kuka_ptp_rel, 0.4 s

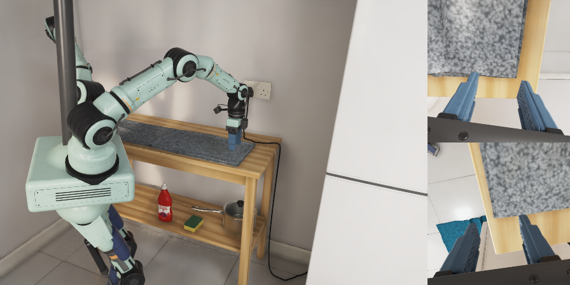R joints -26 60 -14 65 -9 57 68, 514 5 856, 2 2 -100, 70 71 3, 54. L joints -49 -26 -127 106 -27 39 58, -14 609 850, 2 2 -100, -82 -57 -3, 54. Torso joints 335. Camera -43 -1098 1372, 36 85 -38, 93 -38 3

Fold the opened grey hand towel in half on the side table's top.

R: PTP_REL {A1 0.38, A2 1.82, A3 0.09, A4 -1.59, A5 0.14, A6 -0.26, A7 0.01}
L: PTP_REL {A1 1.02, A2 -0.33, A3 -0.08, A4 1.28, A5 0.32, A6 -1.69, A7 5.94}
